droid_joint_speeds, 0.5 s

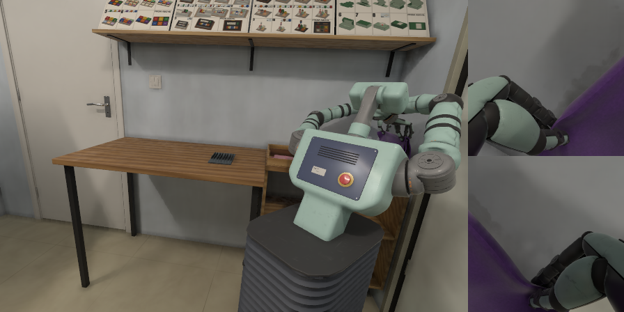R joints 155 28 -106 76 134 -132 161, 629 -22 989, 23 -25 -94, 64 -69 34, 4, tips 7 27 106, 16 42 105, 4 45 107. L joints 123 56 -73 58 132 -60 -3, 773 111 988, 23 -25 -94, -64 69 -34, 3, tips 17 -28 106, 17 -45 106, 3 -44 106. Torso joints 56. Base. Camera -706 -363 1158, 61 75 -27, 78 -62 6

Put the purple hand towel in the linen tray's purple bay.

[-0.12, -0.04, 0.03, -0.10, -0.10, 0.07, -0.06, 1.00, 0.000, 0.000, 0.000, 0.000, 0.000, 0.000, 0.000, 0.000, 0.000, -0.06, -0.12, 0.04, -0.22, 0.04, -0.06, -0.15, 1.00, 0.000, 0.000, 0.000, 0.000, 0.000, 0.000, 0.000, 0.000, 0.000, 0.000, 0.000, 0.000, 0.000]
